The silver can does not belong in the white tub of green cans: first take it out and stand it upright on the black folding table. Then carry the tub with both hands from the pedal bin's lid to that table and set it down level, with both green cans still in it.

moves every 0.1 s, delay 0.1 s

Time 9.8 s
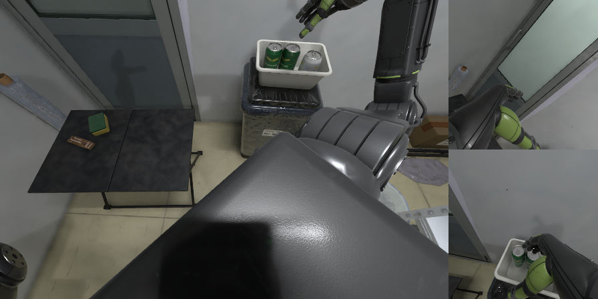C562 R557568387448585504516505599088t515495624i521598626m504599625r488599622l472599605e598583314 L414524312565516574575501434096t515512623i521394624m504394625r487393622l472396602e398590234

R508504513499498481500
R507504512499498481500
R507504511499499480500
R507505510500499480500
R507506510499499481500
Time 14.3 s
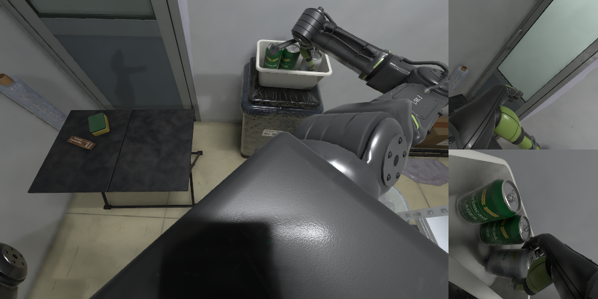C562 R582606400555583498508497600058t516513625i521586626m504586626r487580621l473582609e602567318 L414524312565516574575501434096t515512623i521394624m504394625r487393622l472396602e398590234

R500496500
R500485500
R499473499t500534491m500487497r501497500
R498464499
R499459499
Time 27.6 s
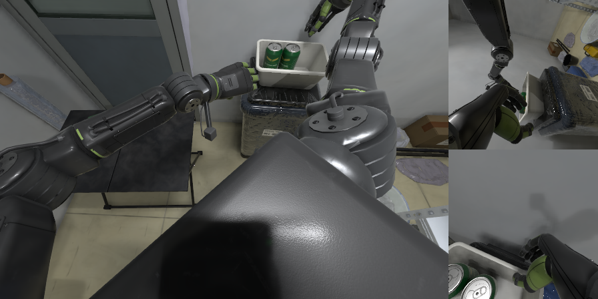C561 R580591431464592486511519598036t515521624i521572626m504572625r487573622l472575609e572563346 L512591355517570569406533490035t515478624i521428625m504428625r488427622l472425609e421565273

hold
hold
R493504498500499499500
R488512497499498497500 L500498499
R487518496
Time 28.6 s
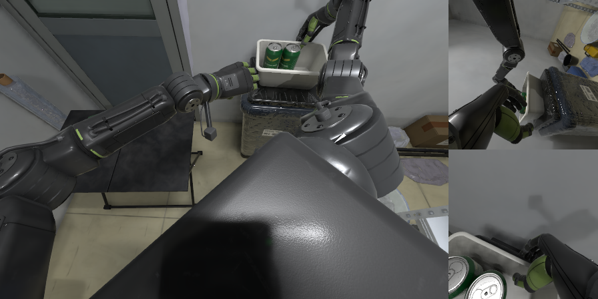C561 R575603428467593484510520598036t515521624i521572626m504572625r487573622l472575609e571575342 L512591355517570569406533490035t515478624i521428625m504428625r488427622l472425609e421565273

R497505497t500511500m500489500r500489500l500489500
Rt500507500i500493499m500493500r500494500
Rt500505500i500494500m500495500r500494500
Rt500502499i500497499m500499500r500497500
Rt501513496i500492498m500497499
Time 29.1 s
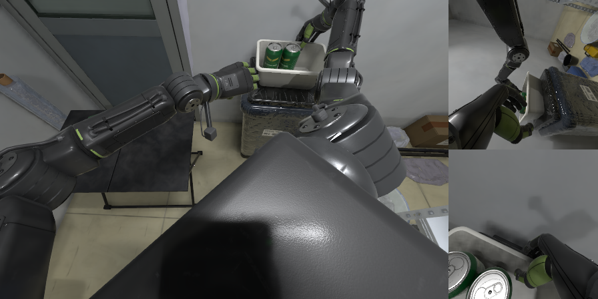C561 R573607427467593484510520598018t515530625i521564625m504563625r487564622l472565609e571578341 L512591355517570569406533490035t515478624i521428625m504428625r488427622l472425609e421565273

Rt500503499i500497499m500499499r500494500l500494500
Rt501510497i500494499m500497499
Rt499498502i500499501m500497501r500494500l501494500
Ri500499501m500497501r500494500l501494500
R500499500t499492502i500498501m500496501r500495500l500495500
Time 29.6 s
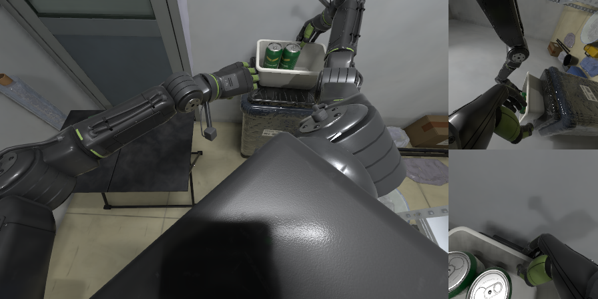C561 R573607427467593484510520598004t516539622i521556624m504559625r487556622l472558610e571578341 L512591355517570569406533490035t515478624i521428625m504428625r488427622l472425609e421565273

Ri500496501m500495500r500498499
Ri500495500m500495500
Rt500502500r500499499
Rt501516496i500493497m500497498r501498499l500497500
R499498498t503527490i499487494m500495497r501497499
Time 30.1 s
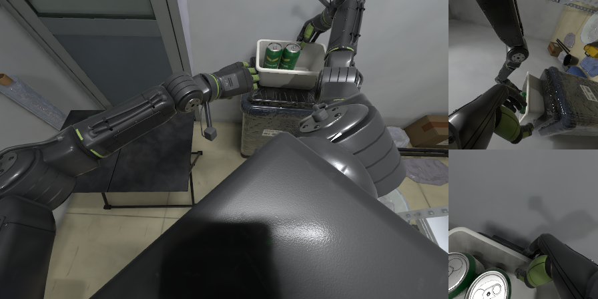C561 R574607428467593484510520598006t515532624i521553626m504553626r487552621l472553610e571578341 L512591355517570569406533490035t515478624i521428625m504428625r488427622l472425609e421565273

Rt504530486i499484492m500494496r501497499
Ri499484492m501494496l501499499
Rt504528486i500483492m501492496r500496498l502497499
hold
Rl501498499
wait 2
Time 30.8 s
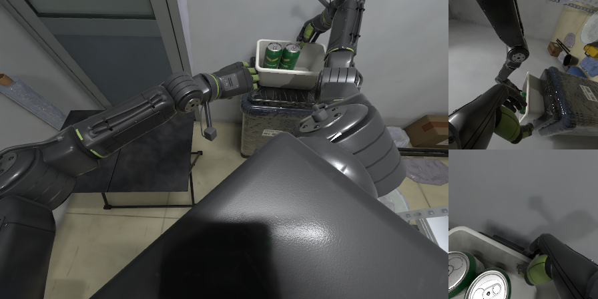C561 R573607427467593484509520598000t515539623i521551625m505551624r487551621l472550609e571578341 L512591355517570569406533490035t515478624i521428625m504428625r488427622l472425609e421565273

hold
R500496500
hold
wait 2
R496497497500499500500
R491497494500498500500
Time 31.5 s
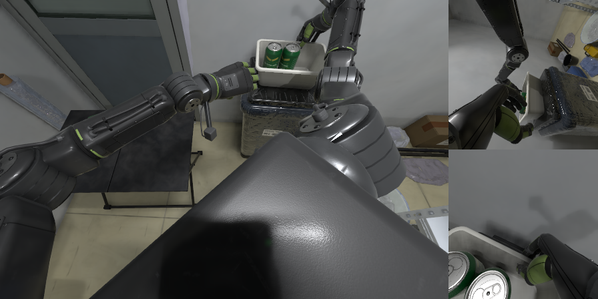C561 R573607428467593484509520598000t515539623i521551625m505551624r487551621l472550609e571578341 L512591355517570569406533490035t515478624i521428625m504428625r488427622l472425609e421565273

R486498492500497500500
R483498491500496500500
R481498489500494500500m500493497l499500500
R480497488500493500500
R478497486500493500500r501497499l501500500
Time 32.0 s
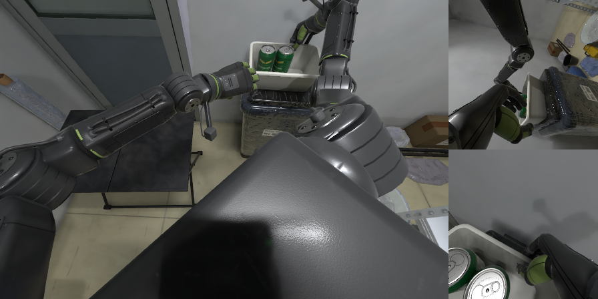C561 R565607423468593481501520598000t516539623i521551625m504551624r487550620l472550609e569583340 L512591355517570569406533490035t515478624i521428625m504428625r488427622l472425609e421565273

R477497485500493500500
R476498484500493500500
R477498484500492500500
R478498483500492500500
R479497483500492500500
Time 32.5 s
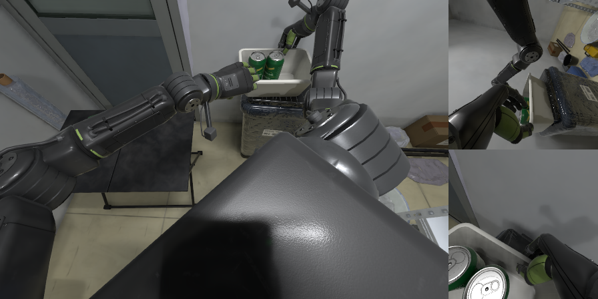C561 R553607415471593478488520597000t516539623i521551625m504551624r488550621l473550609e567590336 L512591355517570569406533490035t515478624i521428625m504428625r488427622l472425609e421565273

R480497483500493500500
R481498483500493500500
R484499485500494500500
R486498486500495500500
R489498488500496500500
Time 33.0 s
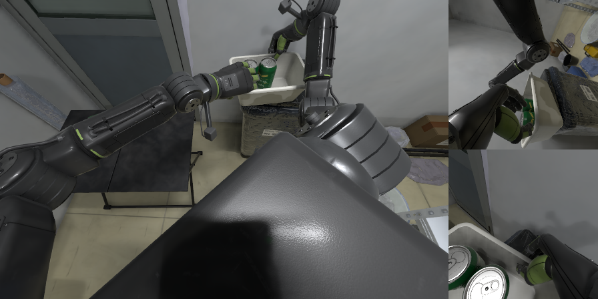C561 R544607407474593474477520595000t516539623i521551625m504551624r488549620l473550609e565595333 L512591355517570569406533490035t515478624i521428625m504428625r488427622l472425609e421565273

R491498491500497500500
R495499495500498500500
hold
Rt502528486i498482491
hold
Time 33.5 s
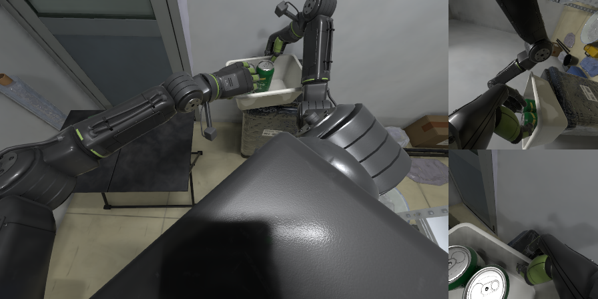C561 R541607404475593473473520594000t516539623i521551625m504551624r488549620l473550609e564597332 L512591355517570569406533490035t515478624i521428625m504428625r488427622l472425609e421565273

L499499499500501500500t500502500i500499500m500499500r500499500l500499500
L498501502
L495502506500502500500
L493503508500503499500
L491503509501503499500
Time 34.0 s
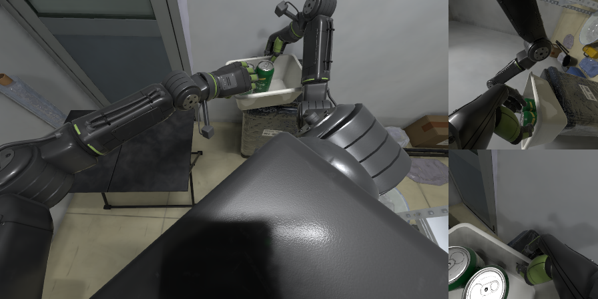C561 R541607404475593473473520594000t516539623i523551625m504550624r488549620l473550609e564597332 L511592357519570569406533492038t515480624i521427625m504427625r488426622l472424609e421563274

L491503510501503499500
L492504511500503499500
L494507511500503500500
L497511511501503500500
L502516511
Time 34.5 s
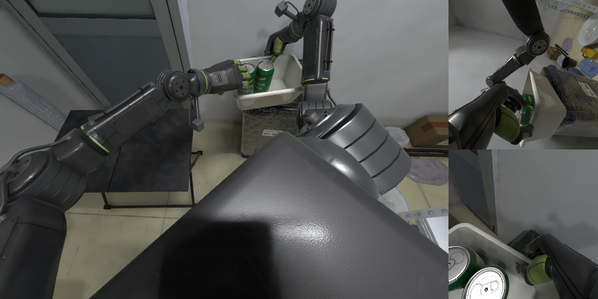C562 R541610401475593473472520594000t516539623i523551625m504550624r488549620l473550609e565600329 L508598360523570568406535497038t515480624i521427625m504427625r488426622l472424609e426571269

L504519511e520511504
L505517509500500500500e517504505
L503513507t500495500i500505500m500506500r500506500l500506500e514504503
L501507503t500489500i500511500m500512500r500512500l500512500e509504501
Lt500489500i500511500l500511500e504501501
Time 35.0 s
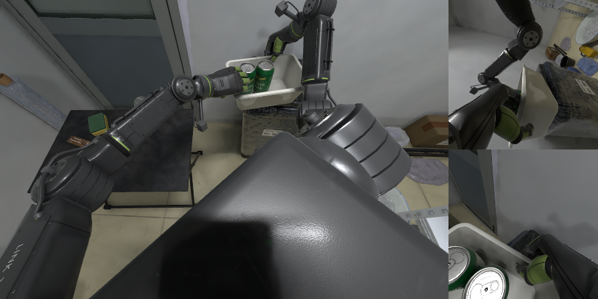C561 R541607404475593473473520594000t516539623i523551625m504550624r488549620l473550609e564597332 L509604368525569568406535498032t515477624i521430625m504430625r488430622l472428609e432575274

L499499499t500497500i500501500m500501500r500505500l500505500
Lt501487496i500506498m500503498r500502500l500502500
Lt500498500i500502500m500502500
Lt500495499i500504500m500503500r500504500l500504500
Rt500528486i496481490m501494496 Lt501488496i499508498m500505499r500505500l500505500
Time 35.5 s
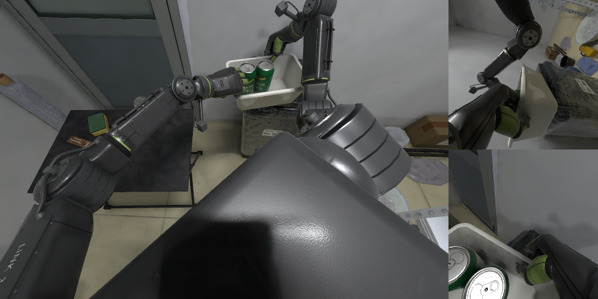C561 R541607404475593473473520594000t516539623i523551625m504550624r488549620l473550609e564597332 L508604368525569568406535498011t516465623i521439625m504439625r487439622l472437609e433575274

Lt503475489i499515495m500509497r500505500l500505500
Lt503476489i499514495m500508497
Li500513495m500506498r500503500l501503500
Lt502480491i500514494m501506498
Lt502479490i499515494m501507498r501506498l500503500
hold
Lt502478489i499516493m500507497l500502500
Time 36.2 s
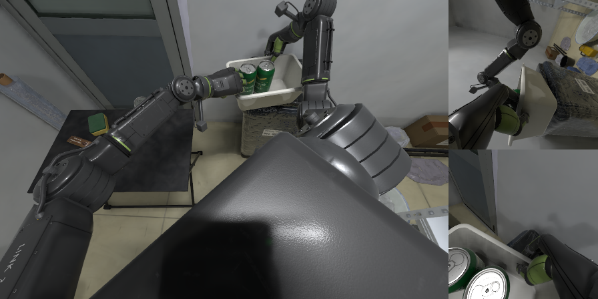C561 R541607404475593473473520594000t516539623i522551625m505551624r488550621l473550609e564597332 L508604368525569568406535499000t517457621i520445624m505445624r488445622l472445609e433575274

Lt502477489
hold
R500496499 L500497499
R500489499 L500491499500500499500
R498481498499500499500e508488506 L498482499
R489475494e514484506 L488475495500500499500
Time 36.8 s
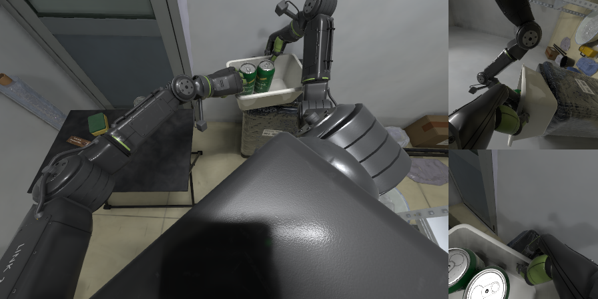C561 R541606404475593473473520594000t516539623i522551625m505551624r488550621l473550609e564597332 L508604368525570567406535499000t517457622i522446624m504445624r488445622l472446609e432574274

R478474489e515485504 L477474490499500499500
R464481484500500499500e514489501 L463481485e464488489
R455488480e512491500 L454489481500500499500e458491482
R451495477500501500500e508494499 L449497479e460500477
R451499477500501501500t502527487i498481491m500494497r501496498e501497501 L449500479500501499500e465507474
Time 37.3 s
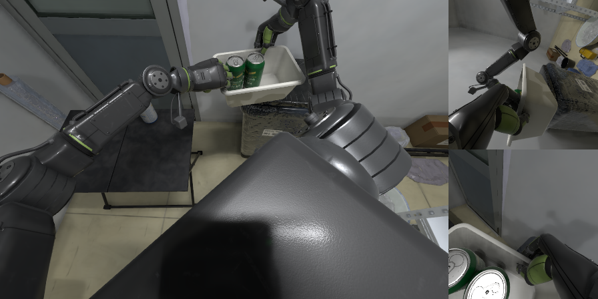C561 R527596398477593472473521594000t515539623i522551625m505551624r488550621l473550609e571590334 L494594362526570567407536499000t517457622i522446624m504445624r488445622l472446609e416568270

R451503477e490504503 L450503478e469510472
R452504477499501501500 L450504479e472511471
R452505477 L450506478500501500500e475512470
R452507477500501501500 L450507478
R453508477 L451509478500501499500
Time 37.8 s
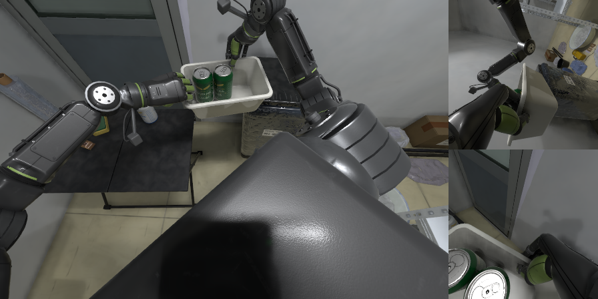C562 R501602383477593472474522594000t515539623i520551625m505551624r488550621l473550609e566595333 L469600348526570567407536499000t517457622i522446624m504445624r488445622l472446609e402576250

R453508476500501500500 L451509478500501499500
R453510476500502500500 L451510478500501500500
R454511476 L451511478500501500500
R455512476500501500500 L452513478e490505476
R455512476500502500500 L452514478499502499500e491502478
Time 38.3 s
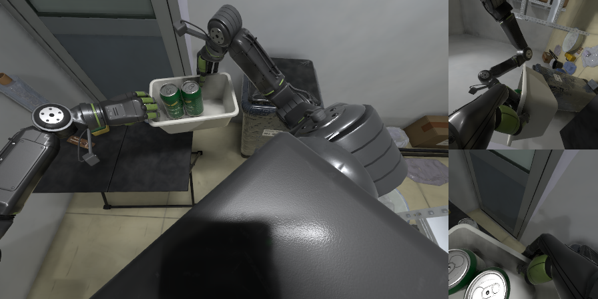C562 R476608371476593472476522595000t515539623i520551625m505551624r488550621l473550609e551601334 L443606336528570566407536501000t517457622i522446624m504445624r488445622l472446609e394583234

R455514476 L452514477
R455516476500502500500 L453516477500502500500
R456516476 L454517477
R457517475501502501500 L454517477500502500500
R458520475501502501500 L455520478500502499500e498499496
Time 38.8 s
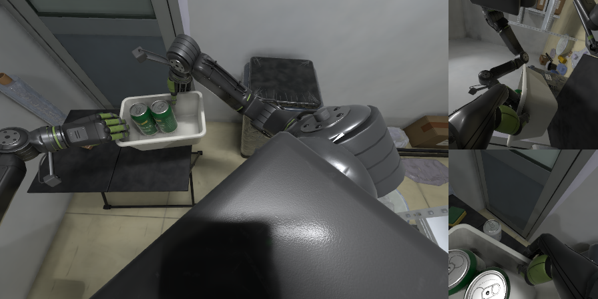C562 R452617358475593473479522595000t515539623i520551625m505551624r488550621l473550609e533607330 L418615324530570565407536504000t517457622i522446624m504445624r488445622l472446609e391585224

R460522476500502500500 L456523479500502499500
R466525479500502500500 L462526481500502500500
R474527483500502500500 L471527485500502500500
R485527489500502500500 L483526491
R495523496 L494523496
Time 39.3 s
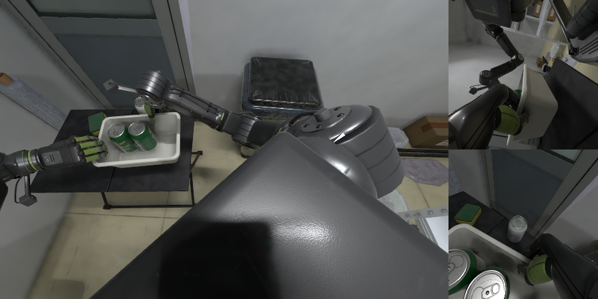C562 R433631346475593474482522596000t515539623i520551625m505551624r488550621l473550609e519611322 L397629314533569564407537508000t517457622i522446624m504445624r488445622l472446609e392586225

R500518499 L500518498
R501513500 L501513499
R501509500 L500509499
R501505500 L500506499t500477488i497516492m500507496r500504498
R501501500
